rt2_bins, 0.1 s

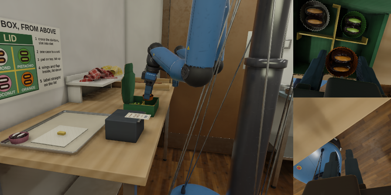R 295 -427 880, 8 -2 -100, -26 -97 0, 14. L 356 -55 883, 19 -10 -98, 18 -98 13, 54. Base. Camera 41 814 1100, 34 -91 -24, -94 -35 3

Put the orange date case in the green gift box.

0 128 128 128 128 128 128 216 128 123 126 127 128 128 113 128 128 128
